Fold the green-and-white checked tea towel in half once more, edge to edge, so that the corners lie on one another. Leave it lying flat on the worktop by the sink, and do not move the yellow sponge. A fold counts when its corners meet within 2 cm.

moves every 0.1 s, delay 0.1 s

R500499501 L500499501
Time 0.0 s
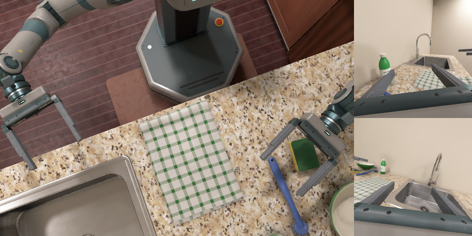C583 R415711253554507416416493446128e390758377 L563712238430507429428486568128e660720353

R500497501 L500497501
R500490502e500491500 L500490501e500491500
R501481502e501482500 L501481502e500482500
R501472502e500474500 L501471502e500473500
R501466502e497470499 L501466502e500471500
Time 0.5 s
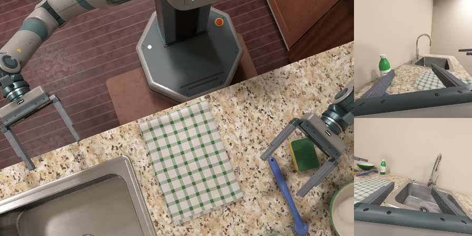C583 R415709253554507416416493446128e390755376 L562710238430507429428486568128e660718353

R500466501e497470498 L500467501e500471499
R500468501e498471499 L500469501e500472499
R500471501e499472500 L500471501e500472500
R500473501e501473501 L500473502e500473500
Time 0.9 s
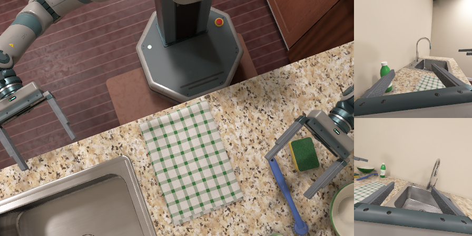C583 R415698253554507416416494446128e389746376 L563699238430507429428486568128e660709353

R500475502e502474501 L501474502e500473501
R500480502e504478502 L500480502e500476501
Re504486502
R501494501
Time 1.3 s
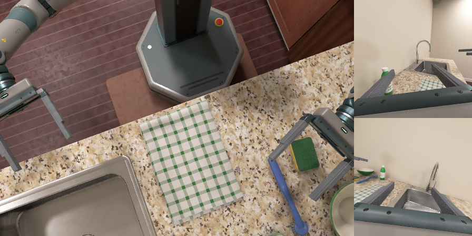C583 R415690253554507416416493446128e389737376 L563691238430507429428486568128e660700353

R501498501
hold
hold
R502499502500499501495 L499498503500500500494
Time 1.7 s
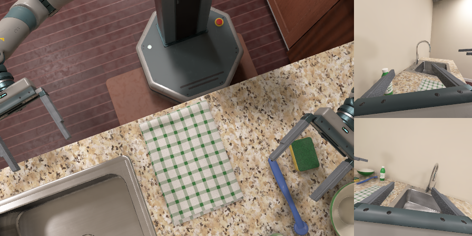C583 R415689253554507416416493446128e390735377 L562690238430507429428486568128e660698353

R510501506501496503500 L493501509501502497500
R521504509503492506490 L484504517502504494490
R534507513505488509500 L474507527504506490500
R544511515507485512491 L466510535505507488490
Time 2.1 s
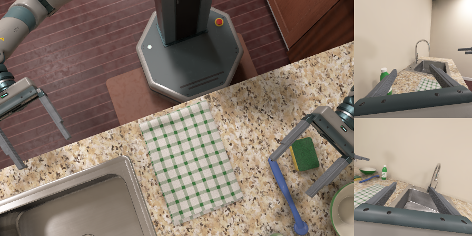C583 R417690254556510418418492443114e389734377 L561691240429510430429487569112e660698353

R548514517508483514500 L463512540506508486500
R550517518508481515491 L462515542507509485490e497491487
R548519518508481515500 L463517542507509485500e496486483
R547521517508481515491 L464519541507509485490e494487481
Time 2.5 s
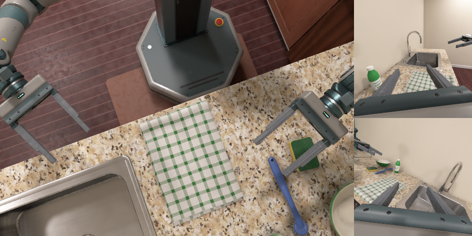C583 R432694259568525431432486428096e381727374 L549695252426525437434493575092e659698351

R545524517508481515500 L465522540507509485500e490490478
R543526517508481515492 L465523539507510485490e488491476
R541528517508482514500 L465526538507510485500e484491472
R541529516508482514491 L466528537507509486490
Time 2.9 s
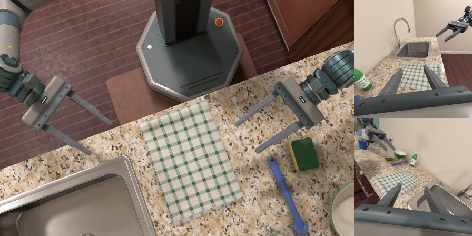C583 R446701264574541447449483416079e373718366 L538701263426540446440497580072e656694344

R540532517508482514500 L468531536507509486500
R538534517508481515492 L470534535507509485492
R534537517508481515500e483459453 L473538534507509485500
R530540516508481515500 L475541533507509485500
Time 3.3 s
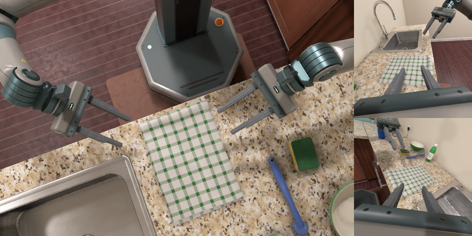C583 R461713269575559470473486405062e367708353 L526712276430558458449500586054e650693335

R525542515507482515500 L478543532507509485500e473501474
R522541514507482514500 L480543529507509486500e472499474
R517536512506485513500 L484539524506508487500e475501478
R513530509505487510500 L488533518505506490500e478500482
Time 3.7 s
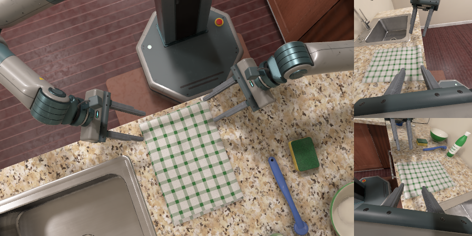C583 R470727274568573492497492400062e363693336 L517726286437572470458501591054e641694326

R508525507504490509500 L491527514504505491500e481503486
R505521505504492507500e507482469 L494523511504504493500e484502489
R504516504503494505500e509498478 L494518509503504494500
R503510503502496503500e506505488 L497511506
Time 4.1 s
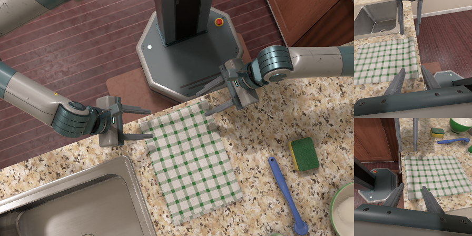C583 R474737276559581505511498401062e364679321 L514737291444580478464500593054e634695321

R502504502
hold
hold
L501500501
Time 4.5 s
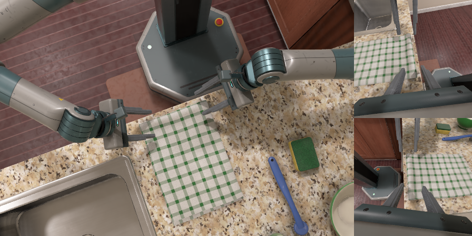C583 R474739277557582509514500401062e365680318 L513740292446582481466500594054e632695320

hold
hold
hold
R501498503 L501499502
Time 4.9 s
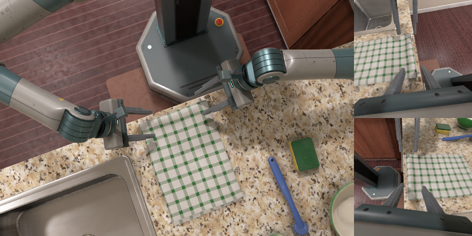C583 R474739277557582509514500401062e365680318 L513740292446582481466500594054e632695320

hold
hold
hold
hold
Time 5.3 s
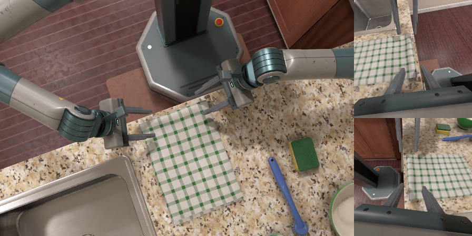C583 R474739277557582508514500401062e365680318 L513740292446582481466500594054e632695320

R497506501 L498507502
R492517500499501500500 L494517502
R492522500 L493523502
R495521501 L494521502
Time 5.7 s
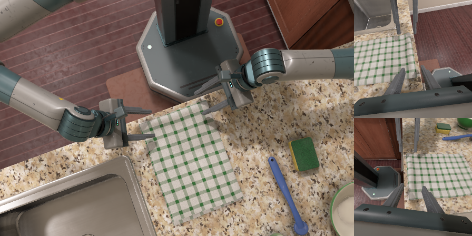C583 R474741277557582508514500401062e365680318 L512742293446582481466500594054e632697320

R500514501 L497514501
R502509502 L499509501
R503505501 L499505500
R502503502 L499503500
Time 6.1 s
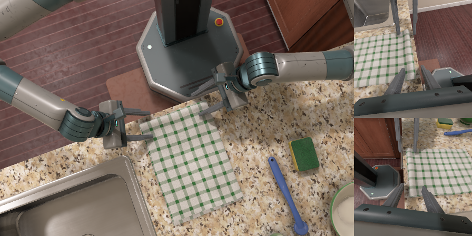C583 R472747277557582507513500401062e365682320 L510748293446582481466500594054e630701321

R502503502
R501503501500500501488 L499503501501500500489
R501502501 L500502500
R501502500501499501475 L500502500501500500487
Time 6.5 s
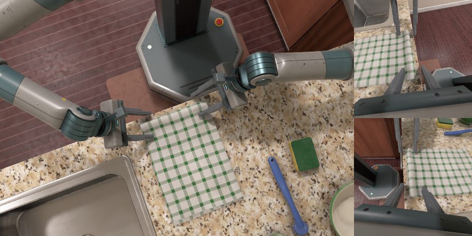C583 R473748277557582507513499401062e365683320 L510748292446582480466500594045e630701321

R501502499 L501502499
R501502498501500500490 L501502498501500500490
R501502496501500500490 L502502496
R501502495501500500490 L503503495501500500490
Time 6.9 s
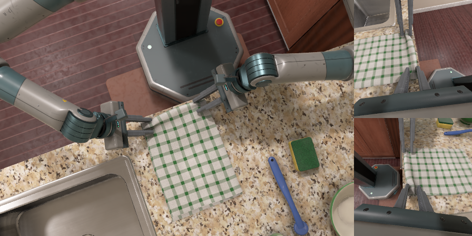C583 R473747276557582507514499401028e366684319 L510748292446582480466500594024e630701321

R502502493501500501490 L503503494500500500490
R502502493500500501491 L504503494500500499493
R502503493500500501491 L504503494500499499493
R501503492500500501494 L504503494
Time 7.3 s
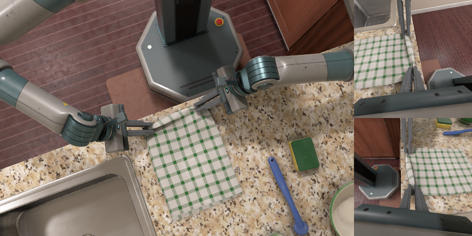C583 R474747274557582508514500401012e367687318 L511748290445581481467500594007e630701321

R500503493500500501494 L504504495
R500503495500501501495 L504504496
R500503497500501501495
R500503498500501501495
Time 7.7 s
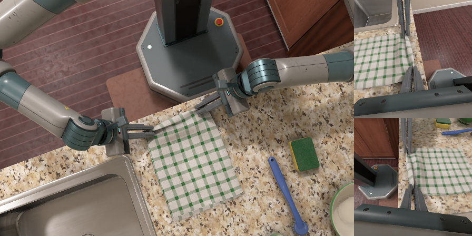C583 R474747272557582508514500401009e368689317 L511748288445581481466500594006e630701321

hold
R499503499499500501500
hold
R499503499499500501490
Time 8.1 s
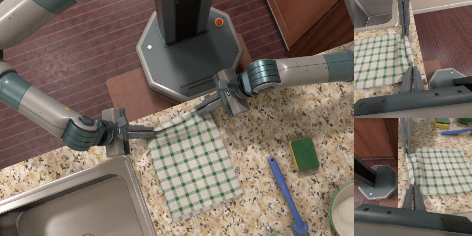C583 R474747272557582508514500401004e368690317 L511748288445581480466500594006e630701321

hold
hold
R499498499 L503499500
R499491499 L503491500
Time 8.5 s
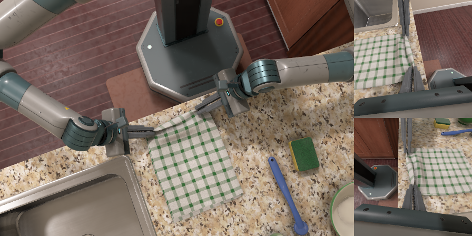C583 R474747272557582508514500401004e368690317 L511748288445581480466500594006e630701321

R501477495 L505477495
R503461490 L507462489500500499495
R508451482499500500500 L510451480499500499500
R513448473 L513447471
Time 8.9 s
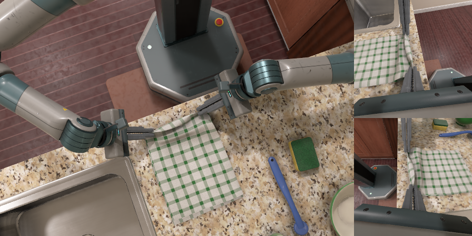C583 R474742270556582507514500401004e368687316 L512742286446582480466500594002e631697319

R516450465498500500500 L516447461498500499500e503455486
R517453459497500500500 L517450453498500499500
R516460457497500499500 L518458451497500498500
R515469458497500499500 L517469453497500498500
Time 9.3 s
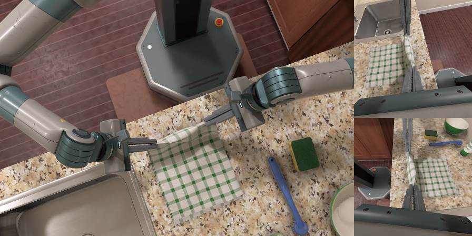C583 R479725259556582506514498401004e375691305 L517725274447582479466502594002e632683315

R511480469497500499500 L513480465
R507490483 L508490480
R503496494
R501498500 L502498500499500500500
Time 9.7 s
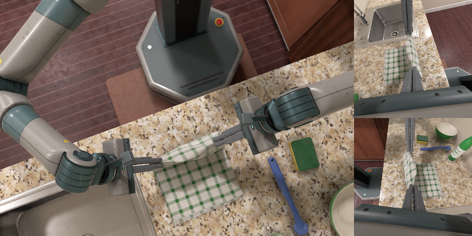C583 R482717247557582504514495401004e384694296 L521717261448583478466504594002e632676313

hold
hold
hold
hold
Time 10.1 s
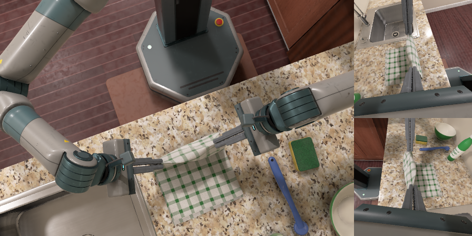C583 R483717247557582503514495401004e384694295 L522717261448582477466505594002e632675313

hold
hold
hold
hold
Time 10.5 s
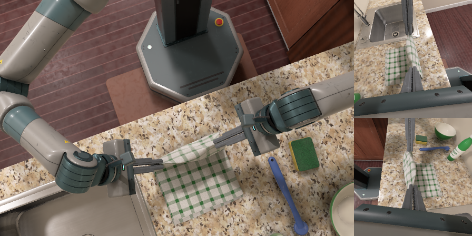C583 R483717247557582504514495401004e384694295 L522717260448582477466505594002e632675313

R507498487499500500500 L506501487498500500500
R514499472498500500500 L512504472497500500500
R519506458497500500500 L518511459496500499500
R519516453496500500500 L521519453496500499500
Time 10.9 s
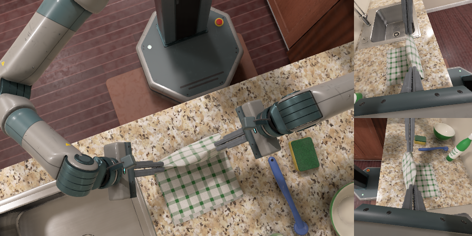C583 R484717244558582503514494401004e387696293 L523717257448582476466506594002e632676313

R519527453495500499500 L522528451496500498500
R517535454495501499500 L521535451496499498500
R516542457495501500500 L519541454496499498500
R514546460496501500500 L518544458496499498500
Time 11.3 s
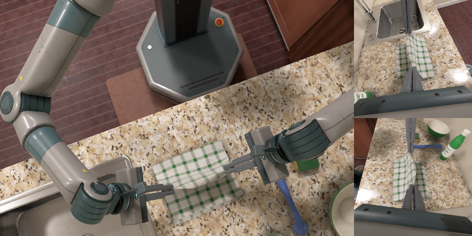C583 R491724228559581501514491401004e398701286 L530725241449582474467509594002e629679312

R513546466 L516547464
R511542472497501500500 L514544470497500499500
R507529482 L509532481
R503515492
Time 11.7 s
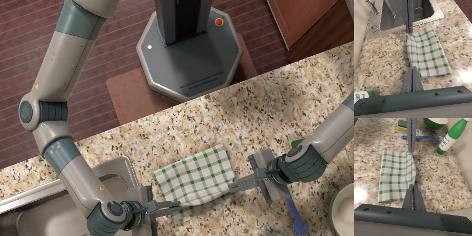C583 R495739215559581498514488402004e407707283 L535740227450582472467512593002e624687311

L502505499
R499500501499500501500
hold
hold
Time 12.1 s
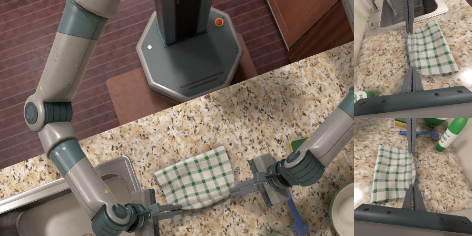C583 R496743213559581497513486402004e408709282 L536744225451582470467514593002e623689311

hold
hold
hold
hold
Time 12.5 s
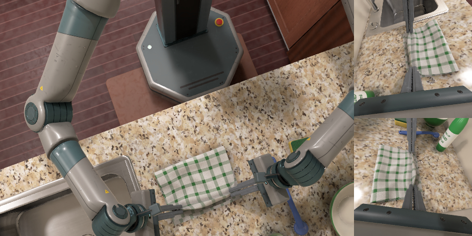C583 R496743213559581497514486402004e408709282 L536745225450582470467514593002e623689311

R501501495500500500515 L502497498500499499516
R501502490500500500524 L502495495501499498534
R503501487 L502494493
R504499487500500500506 L502495494500500499504
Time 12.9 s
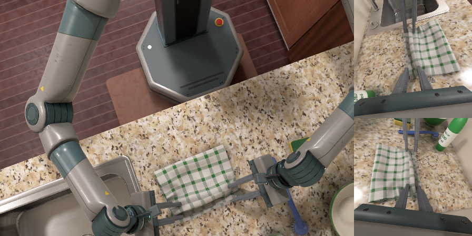C583 R496744211559581497514487402028e409709282 L536744224451582470466514593036e623688311

R504499489 L503499495
R503499491 L504502493
R503501493 L505504490
R502500494499500500504 L506504488
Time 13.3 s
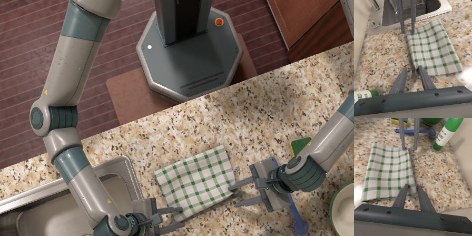C583 R497744207559581497514487402034e413708279 L537744221452583470466514593040e621687310

R502498495 L507503487
R501494497500500500504 L507500488500500500505
R499484498 L507488491
R496473500e502492494 L506474496
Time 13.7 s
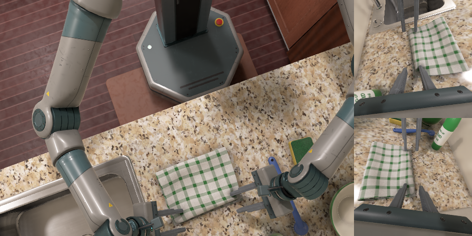C583 R497744205559581497514486402042e414708278 L539745217452583471466514593040e618688309

R490460504 L505458505
R484452510499500500506 L505448517499500500503
R476449519 L505445530
R471452528 L504448541
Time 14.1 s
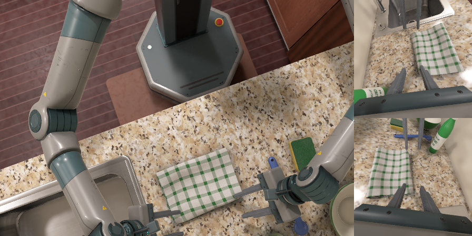C583 R495733205559581497514486402048e412704277 L541734217452583470466514593048e621682308

R470459534 L502457548
R472468536501500500500 L501466548
R480481527 L500480535e519487510
R490490515 L500490519e508493504
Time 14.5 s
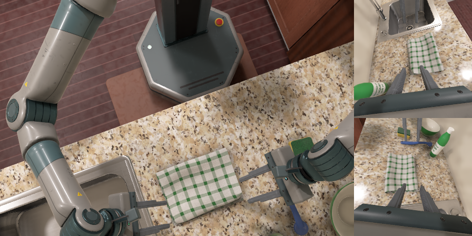C583 R485719215559581496513486402048e401698282 L541719231452582469466515593048e632675313

hold
L501500502
hold
hold
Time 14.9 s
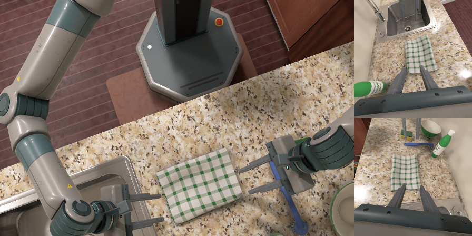C583 R482717218559581497513486402048e397696284 L541717235452582470466514593048e635673314

hold
hold
R500499502 L500498502
R500499502 L500498502
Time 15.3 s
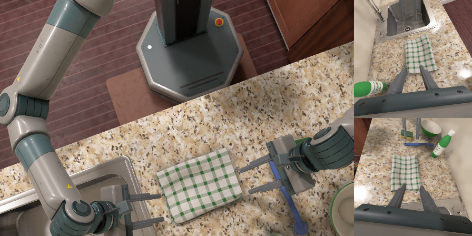C583 R482717218559581497513487402048e397696284 L541717235452582470466514593048e635673314

hold
hold
hold
hold
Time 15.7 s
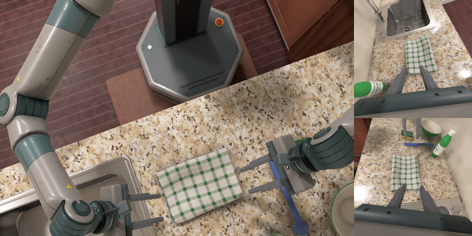C583 R482717218559581497513487402048e397696284 L541716236452582470466514593048e635673314

R510512496500500500503 L497513493500500500503
R519525491 L494526485500500500497
R527537487499500500495 L490538478
R528540484499500500493 L489541475
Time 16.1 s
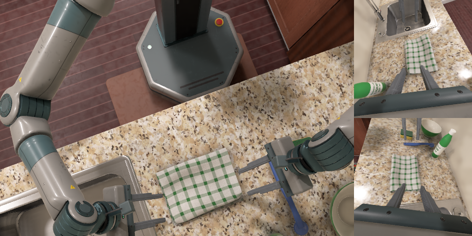C583 R483718218559581497513487402051e399698283 L541718235452582470466514593050e633674313

R528540484 L489542475
R526539485 L490542478500500501500
R519537489 L494539483
R512534491 L499535489500499500503
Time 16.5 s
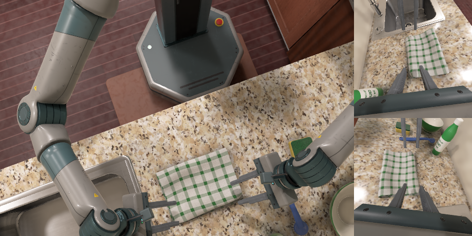C583 R494734211559581497514487402044e407704280 L537734225452583471467513593045e624682310

R507526492 L502526491
R505516490 L505517490499499500496
R505508487 L507508487499500500500
R505503484 L509503484
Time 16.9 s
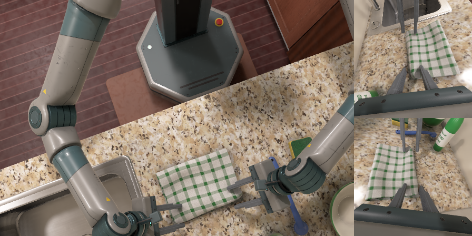C583 R497743208559581497514486402044e412708280 L536743221452583471466513593046e620687309

R506500483 L509501482
R506497483 L510498482
R504488487e515495489 L508489487
R501477492 L506477494
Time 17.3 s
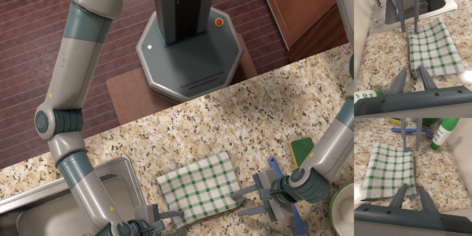C583 R498745202559581497514486402044e417707276 L539745215451582471466513593044e617687308

R493462500 L507462505
R484450507 L509450516
R474445517 L511445530
R468447526 L512446541
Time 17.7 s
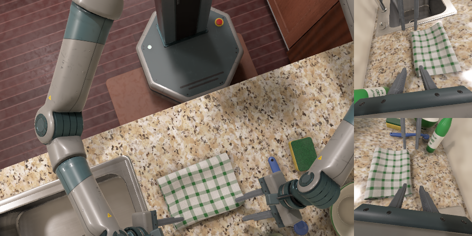C583 R498737200559581497513486402044e416703274 L541738214452582471466513593044e619682307

R466455532 L509455548
R470466533 L505464548
R480479525 L502478536
hold
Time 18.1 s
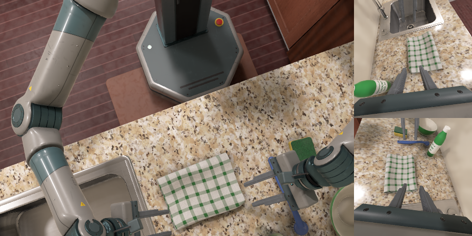C583 R486719209559581496513485402044e404697278 L545719228452582470466514593044e632674313

hold
hold
hold
hold
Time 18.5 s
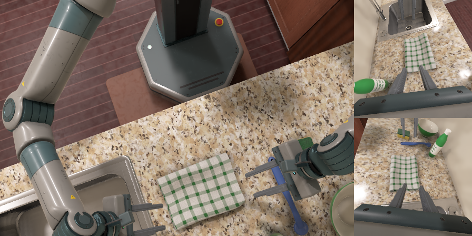C583 R484717212559581497513486402044e401696280 L545717232452582470466513593044e635673315

hold
R500498502 L500498502
hold
hold
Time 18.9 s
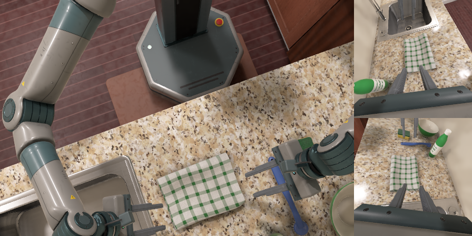C583 R484717212559581497513486402044e401696280 L545717233452582471466513593044e635673315

hold
hold
hold
hold
